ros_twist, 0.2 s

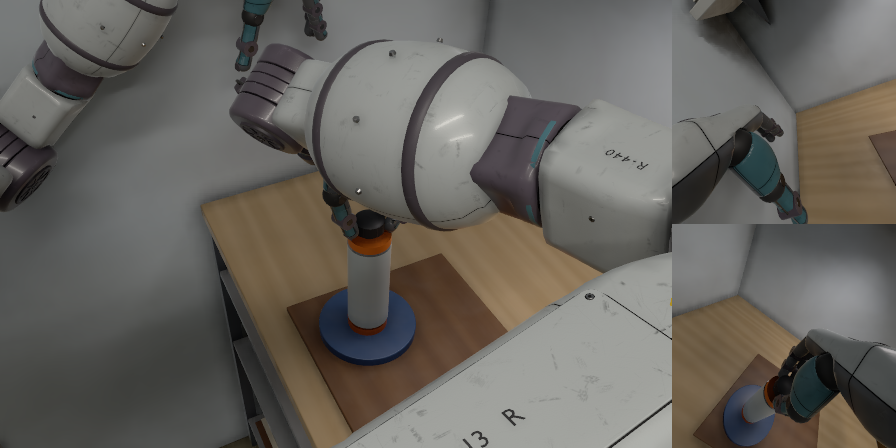R 664 80 219, 0 1 -100, 97 -26 0, 29, tips 20 33 153, 30 81 153, 6 83 154. L 761 347 340, 0 0 -100, -100 0 0, 119, tips 21 13 152, 30 -130 154, 6 -130 154. Camera 192 -350 767, 52 54 -66, 71 -70 -2

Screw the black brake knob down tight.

right_twist: {linear: {x: 0.001, y: -0.002, z: 0.000}, angular: {x: 0.00, y: 0.00, z: -0.72}}
right_gripper: {position: 0.014}
right_thumb: {thumb_x: 0.000, thumb_y: 0.000, thumb_z: 0.000}
right_index: {index_x: 0.000, index_y: 0.000, index_z: 0.000}
right_middle: {middle_x: 0.000, middle_y: 0.000, middle_z: 0.000}
left_twist: {linear: {x: 0.000, y: 0.000, z: 0.000}, angular: {x: 0.00, y: 0.00, z: 0.00}}
left_gripper: {position: 0.119}
left_thumb: {thumb_x: 0.000, thumb_y: 0.000, thumb_z: 0.000}
left_index: {index_x: 0.000, index_y: 0.000, index_z: 0.000}
left_middle: {middle_x: 0.000, middle_y: 0.000, middle_z: 0.000}
